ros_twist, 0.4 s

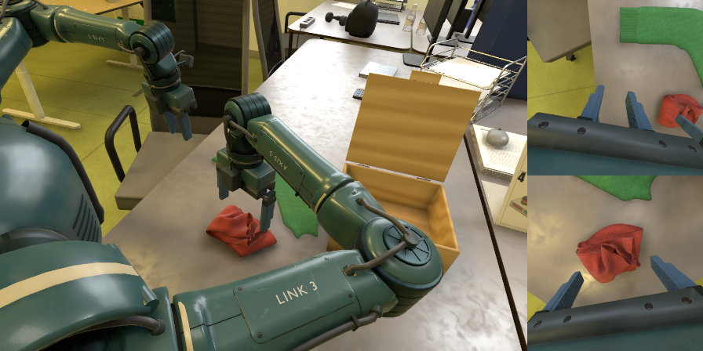R 402 -46 87, 0 0 -100, 1 -100 0, 110. L 420 195 148, 20 3 -98, 15 -99 0, 36. Base. Camera 84 -372 532, 59 52 -62, 70 -71 7

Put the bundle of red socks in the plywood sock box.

right_twist: {linear: {x: 0.007, y: 0.014, z: -0.136}, angular: {x: 0.00, y: 0.00, z: 0.00}}
right_gripper: {position: 0.110}
left_twist: {linear: {x: 0.000, y: 0.000, z: 0.000}, angular: {x: 0.00, y: 0.00, z: 0.00}}
left_gripper: {position: 0.036}
cmd_vel: {linear: {x: 0.000, y: 0.000}, angular: {z: 0.000}}
